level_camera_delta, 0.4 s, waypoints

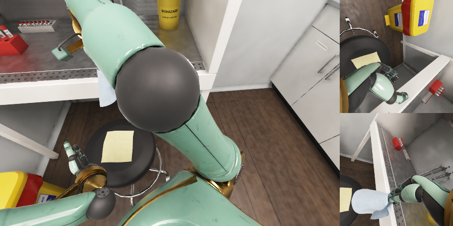R -190 253 339, 9 99 8, -69 0 72, 0, tips 15 36 106, 21 45 106, 4 38 105. L -280 384 148, -62 -25 74, 25 -96 -11, 36, tips 13 -15 104, 18 -64 106, 4 -64 105. Camera 1210, 0 82 58, 100 0 0

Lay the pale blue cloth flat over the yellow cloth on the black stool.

R499500500500500501501t498513496i497491497m500497499 L502503503507499496501t500500500i500500500m500500500
